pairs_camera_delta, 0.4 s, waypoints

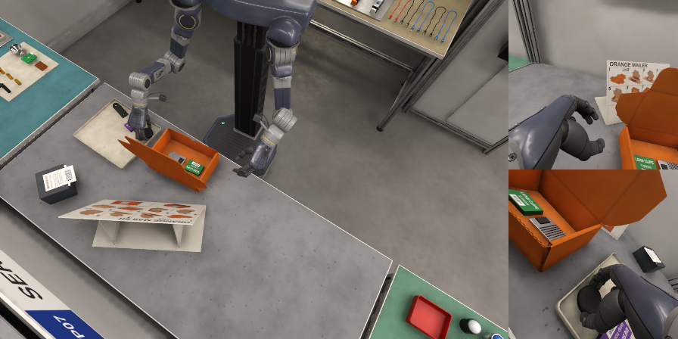R -497 -172 1344, -5 43 90, -23 87 -43, 50, tips 15 15 124, 24 79 125, 6 80 125, -10 40 64, -21 39 58. L -61 -19 1089, -75 27 61, 3 -90 44, 35, tips 15 -22 125, 23 -72 126, 6 -72 125, -10 -40 66, -22 -39 60. Base. Camera 1183, 5 -43 -90

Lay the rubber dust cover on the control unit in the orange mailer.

R: position x=+0 y=-4 z=-8 rotation rx=+0.0 ry=+0.1 rz=+0.0 grip=-16 thumb thumb_x=+1 thumb_y=+21 thumb_z=-3 index index_x=-1 index_y=-12 index_z=-1 middle middle_x=+0 middle_y=-11 middle_z=-2 ring ring_x=+0 ring_y=+0 ring_z=-4 little little_x=+1 little_y=+1 little_z=-4 | L: position x=+0 y=+0 z=+0 grip=+1 thumb thumb_x=+0 thumb_y=+0 thumb_z=+0 index index_x=+0 index_y=+0 index_z=+0 middle middle_x=+0 middle_y=+0 middle_z=+0 ring ring_x=+0 ring_y=+1 ring_z=+0 little little_x=+0 little_y=-1 little_z=-1 | base forward=+0 left=+0 turn_left=+0.0
